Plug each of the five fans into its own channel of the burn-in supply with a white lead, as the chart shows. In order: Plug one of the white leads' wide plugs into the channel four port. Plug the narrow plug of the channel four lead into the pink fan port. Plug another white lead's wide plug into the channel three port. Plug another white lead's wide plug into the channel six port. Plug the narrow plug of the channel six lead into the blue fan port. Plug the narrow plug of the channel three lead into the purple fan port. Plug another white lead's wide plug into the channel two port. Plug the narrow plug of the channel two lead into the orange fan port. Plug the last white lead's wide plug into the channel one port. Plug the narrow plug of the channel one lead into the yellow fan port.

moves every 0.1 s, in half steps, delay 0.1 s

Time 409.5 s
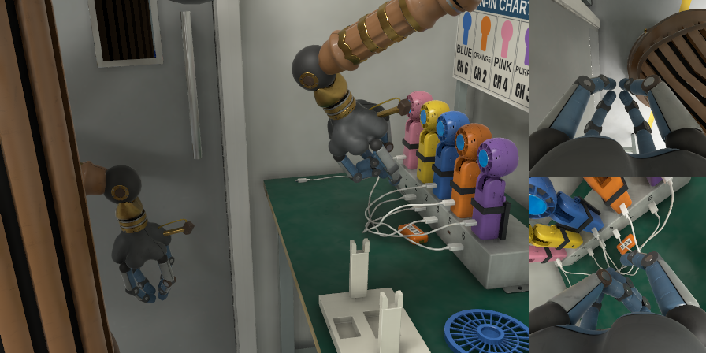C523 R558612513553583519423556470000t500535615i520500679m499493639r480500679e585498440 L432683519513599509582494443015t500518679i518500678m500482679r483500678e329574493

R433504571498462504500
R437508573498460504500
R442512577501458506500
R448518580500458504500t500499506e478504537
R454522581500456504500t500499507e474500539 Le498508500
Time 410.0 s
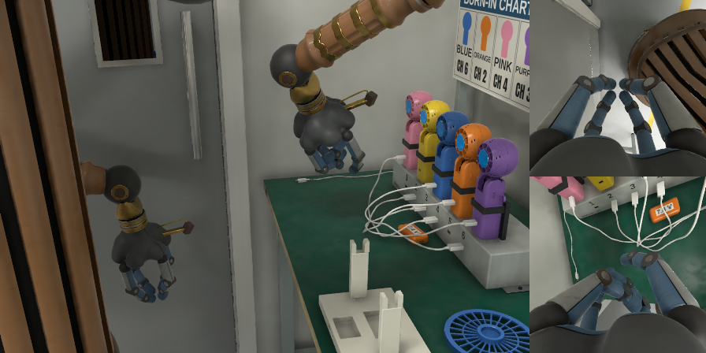C523 R540614535540585534438553442000t500535615i520500679m499493639r480500679e578499453 L432683519513599509582494443015t500518679i518500678m500482679r483500678e329574493

R457526583498454504500
R463528582498452502500
R465532582500452502500
R466532582500454504500t500499505
R472536581500460504500t500499504e462514544 Le502500502
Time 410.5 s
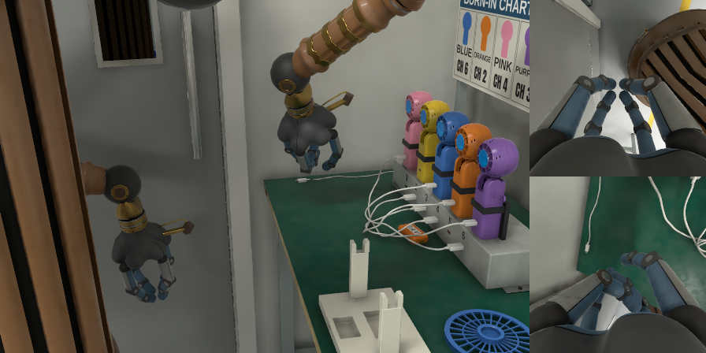C523 R527623559521586546467550420000t500535615i520500679m499493640r480500679e569500465 L432683519513599509582494443015t500518679i518500678m500482679r483500678e328575493

R479538583500466502500e462532540
R486542578502474502500t500499505e469560529
R495546565502484502500t500499506e470558523
R501538550502490500500t500500507e474556519
R502526536502494500500e485552506
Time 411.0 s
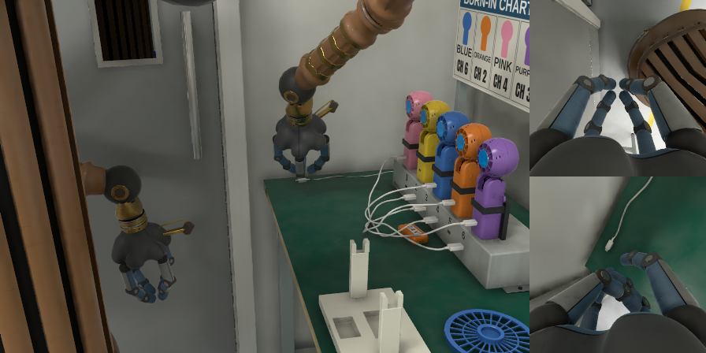C523 R521635582506587548490549413000t500535614i520500679m499492639r480500679e559510476 L432683519513599509582494443015t500518679i518500678m500482679r483500678e328575493

R504516516e494536499
R504504504
R502498498502500500500t500499505
hold
hold
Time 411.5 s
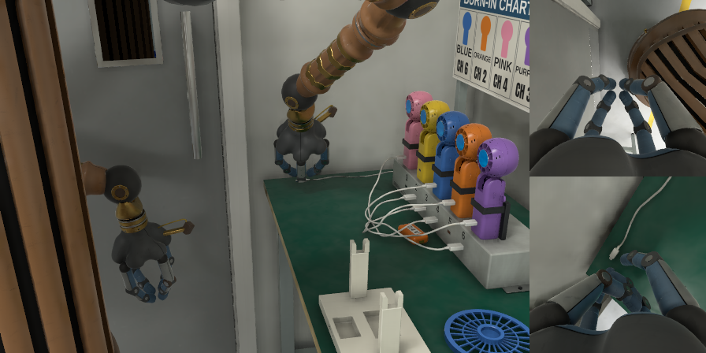C523 R521639587505587549493549413000t500535615i520500679m499493640r480500679e557517477 L432683519513599509582494443015t500518679i518500678m500482679r483500678e328574493

hold
Rt500499506i494500499r506500499
Rt500499507
Ri494500499r506500499
Ri494500499r506500499
Ri494500499r506500499
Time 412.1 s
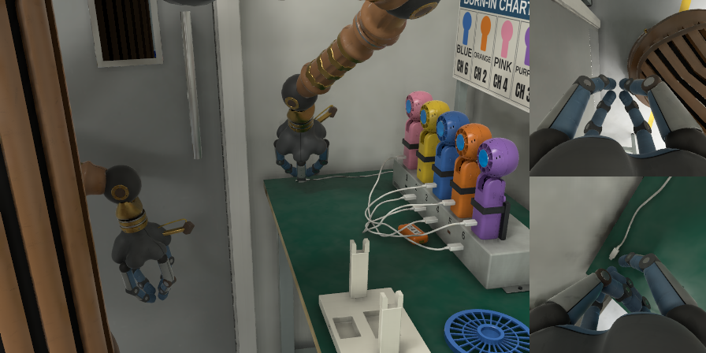C523 R521639587505587549493549413000t500535615i515500679m499493639r485500678e557517476 L432683519513599509582494443015t500518679i518500678m500482679r483500678e328574493

Rt500499505
Rt500499504i498500500r502500500
Ri500500501r500500501
Rt500499505i500500501
Rt500499506
Rt500500507
hold
R500498500
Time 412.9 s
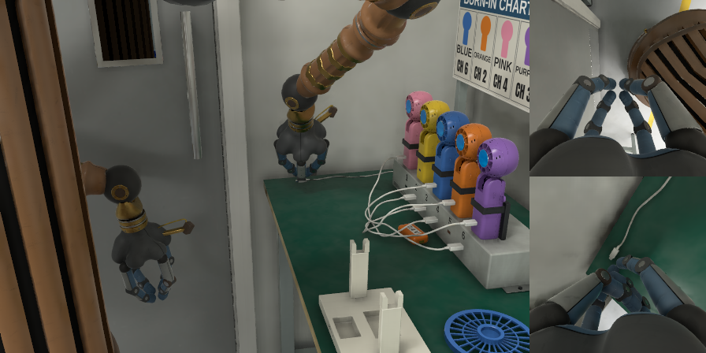C523 R521639587505587549493549413000t500535615i510500679m499493639r490500679e557517476 L432683519513599509582494443015t500518679i518500678m500482679r483500678e328574493

R501504514
R501510530500498500500t500499505
R502512536
R503510530
R502510518
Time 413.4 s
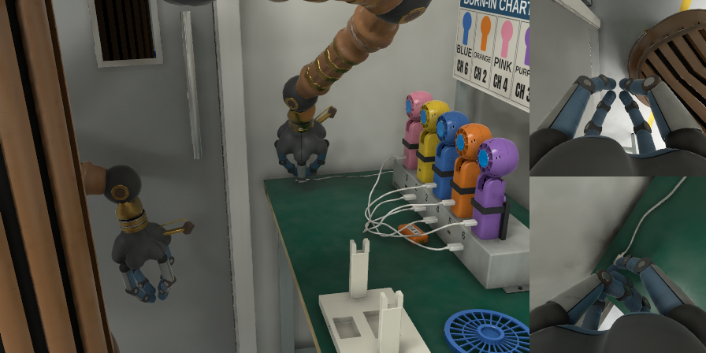C523 R522641593504587549493549413000t500535615i510500679m499493640r490500679e552520480 L432683519513599509582494443015t500518679i518500678m500482679r483500678e328574493

R501510506t500499506
R498510498502498500500t500499507
R498510496
R499508494
R499508492i501503500r499502501
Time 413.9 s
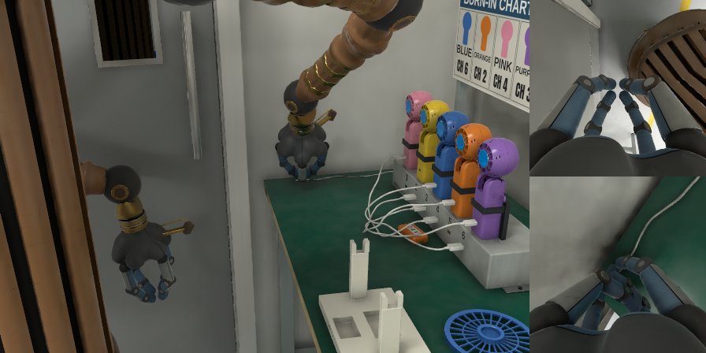C523 R522644596504587550494550413000t500535615i509498679m499493639r491499678e550522481 L432683519513599509582494443015t500518679i518500678m500482679r483500678e328574493

R492506485t500499505i502505501r499504502
R485506473498502500500t500499504i503508501r499506502
R476506460496502500500i503510502r498509502
R468506447t500499505r496510502
R468500443496500500500t500499506i500501500r498501500e517492488
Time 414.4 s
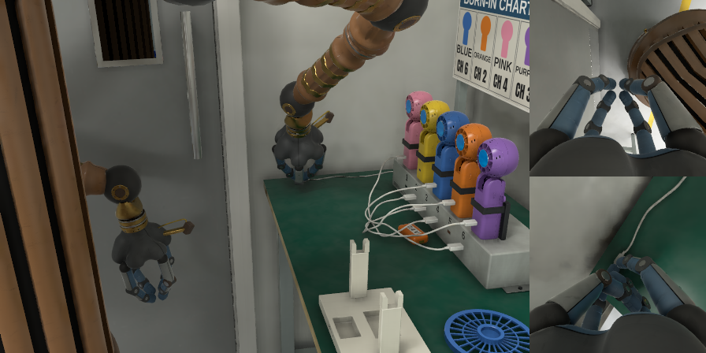C523 R519645591504587549494549413000t500535615i511503679m499493639r491502680e552522479 L432683519513599509582494443015t500518679i518500678m500482679r483500678e328574493

R469500439t500500507i498496499r497496500e517490488
R475500436496502500500i496492498r496491500
R481498434496502500500i497491498r500493499
R489498433496500500500i499498499r501498499
R493498432496500500500t500499505r502502500
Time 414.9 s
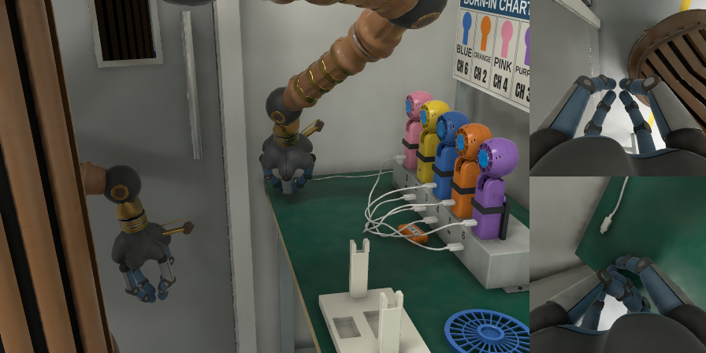C523 R512645574505588546493547412000t500535615i509497678m499493640r488498679e559521474 L432683519513599509582494443015t500518679i518500678m500482679r483500678e328574493

R497498432496500500500i501504501r502503500
R497500432496500500500i501502501
R499500432496500500500
R501500432496500500500t500499506
R503500431496500500500t500499507
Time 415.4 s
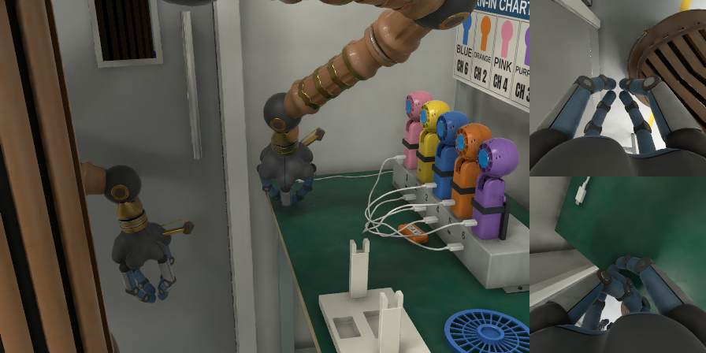C523 R511645556504590544493544410000t500535615i510500679m499493639r490500679e567520465 L432683519513599509582494443015t500518679i518500678m500482679r483500678e328574493

R503500433
R505498433496500500500
R505498433
R507498433496500500500t500499505
R509498433496500500500t500499504
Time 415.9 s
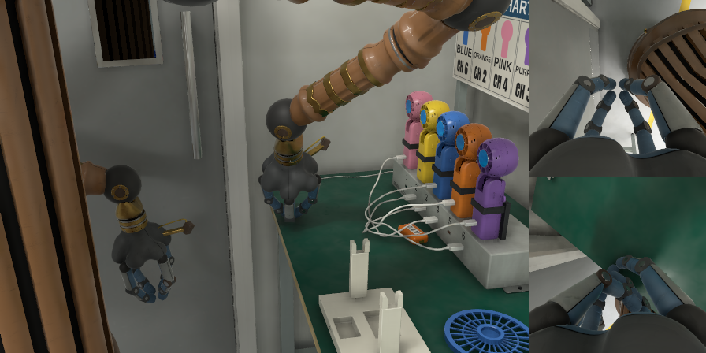C523 R512645538504591541492542409000t500535615i510500679m499493640r490500679e575520455 L432683519513599509582494443015t500518679i518500678m500482679r483500678e328574493

R511498434496500500500
R511500434496500500500t500499505
R513500434496500500500t500499506
R513500434496500500500t500500507
R515498436
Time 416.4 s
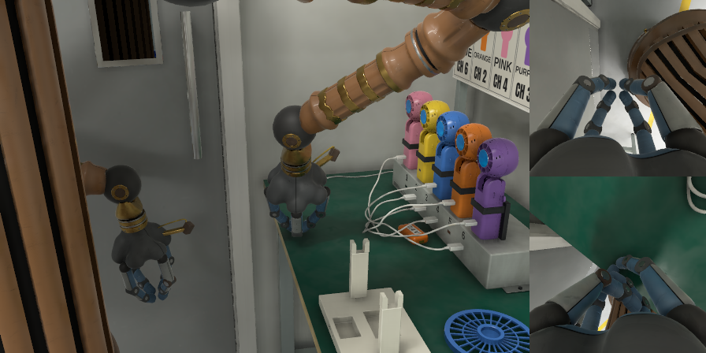C523 R515645519504592538492539408000t500535615i510500679m499493639r490500679e581518444 L432683519513599509582494443015t500518679i518500678m500482679r483500678e328574493

R517500436498500500500
R519500436498500500500
R521500435498500500500t500499505
R521498435498500500500
R521498435
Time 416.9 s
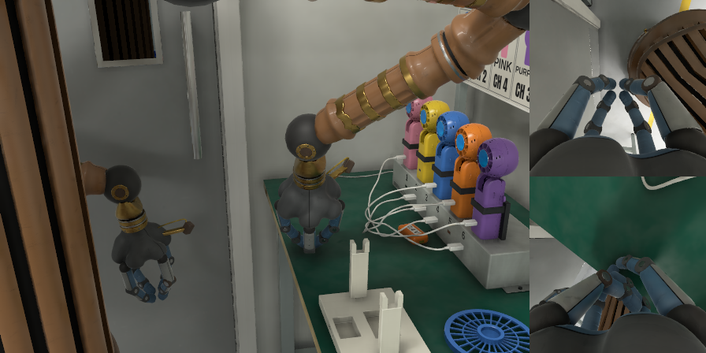C523 R520645502503593537492537407000t500535615i510500679m499493640r490500679e587517430 L432683519513599509582494443015t500518679i518500678m500482679r483500678e328574493

R522494439498500500500
R520488446t500499506
R514476476498508500500t500499507
R507466509500516500500
R502468534502526498500
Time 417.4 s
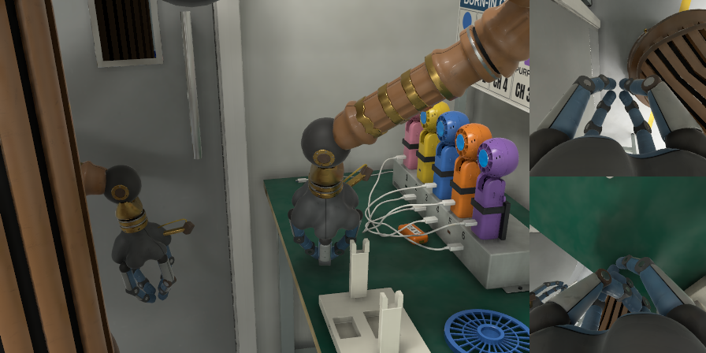C523 R526642488504593536490536407000t500535615i510500679m499493639r490500679e591512418 L432682519513599509582494443015t500518679i518500678m500482679r483500678e328574493

R503474548502532498500
R506478552502536498500t500499505
R506478552502536498500t500499504
R503478550504536498500
R503478550504538498500t500499505
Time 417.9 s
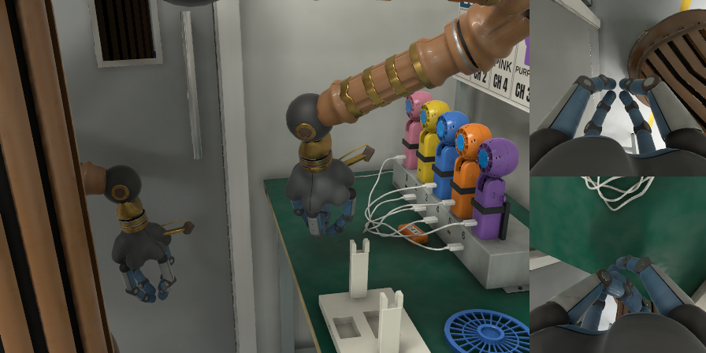C523 R528634501515593534464537415000t500535615i510500679m499493640r490500679e589516424 L432683519513599509582494443015t500518679i518500678m500482679r483500678e328574493

R503478550504538498500t500499506
R506478552504536498500t500500507
R505478550502536498500
R503478550502536496500
R505478550502536496500
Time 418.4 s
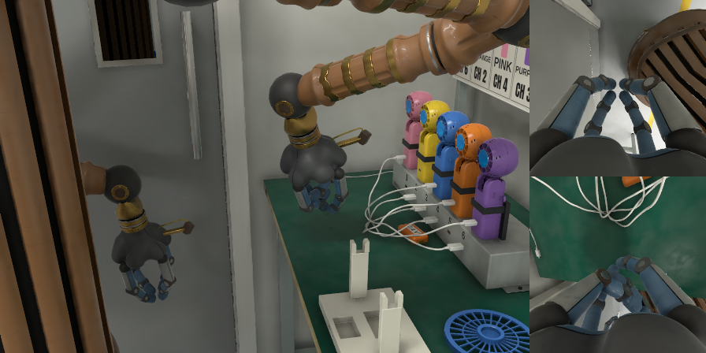C523 R530628515528592528436540434000t500535615i510500679m499493639r490500679e585523435 L432683519513599509582494443015t500518679i518500678m500482679r483500678e328574493

R505478550504536496500t500499505
R505480548504534496500
R504482542502530498500
R504484534502524498500
R503488524502518498500t500499506
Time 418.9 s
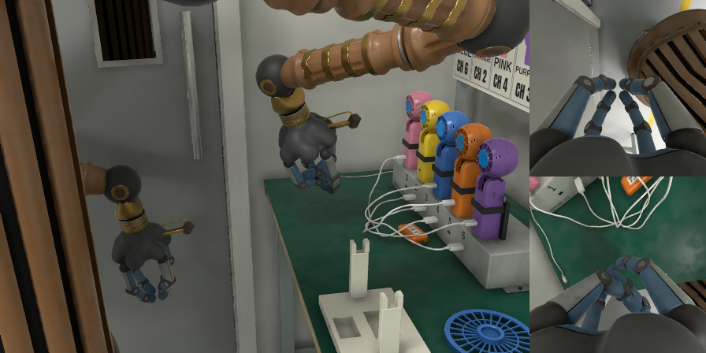C523 R532623528538591519419542458000t500535615i510500679m499493640r490500679e577528447 L432683519513599509582494443015t500518679i518500678m500482679r483500678e328574493

R501492510502510498500t500499507
R500496502
hold
hold
R499500510500490500500t500499505
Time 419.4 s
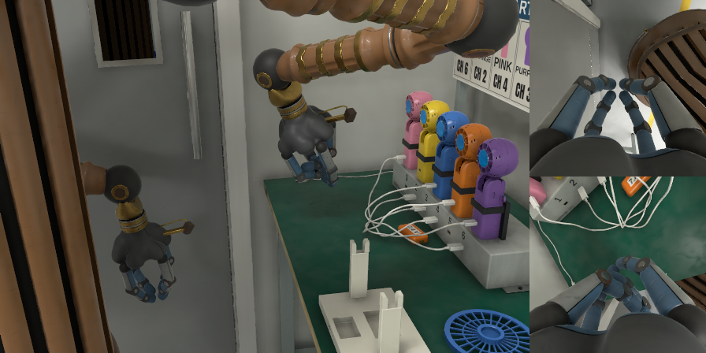C523 R532621532541590516417544466000t500535615i510500679m499493640r490500679e575528451 L432683519513599509582494443015t500518679i518500678m500482679r483500678e328574493

R498502522500480500500t500499504
R499504532502472500500
R500504536502468500500t500499505
R498504540502466500500t500499506
R498504542502464500500t500500507
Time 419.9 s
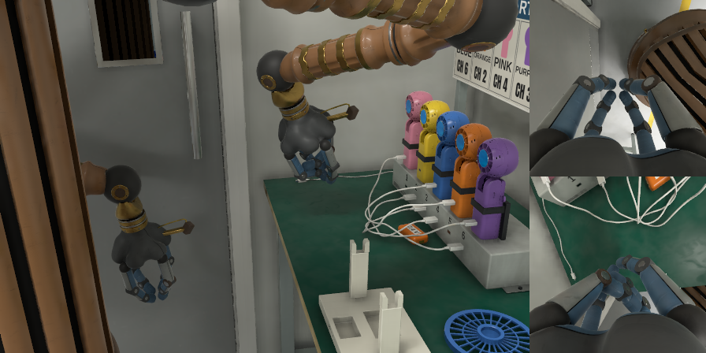C523 R532623539537590524425544450000t500535615i510500679m499493639r490500679e575526452 L432683519513599509582494443015t500518679i518500678m500482679r483500678e328574493

R498504542502464500500e501478508
R498502542502464500500
R498502542502464500500
R501504544502464500500t500499505
R501502544504464500500
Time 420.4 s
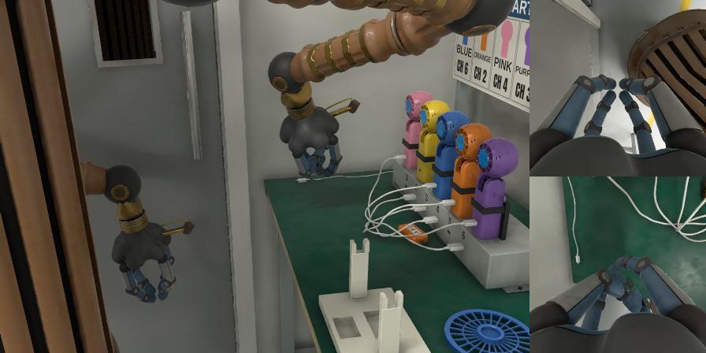C523 R531624553528589535446545428000t500535615i510500679m499493640r490500679e574521455 L432683519513599509582494443015t500518679i518500678m500482679r483500678e328574493

R501502544504464502500
R501504544502464502500
R501508544502464500500t500499506
R500518552502464500500t500499507
R501530562502466502500
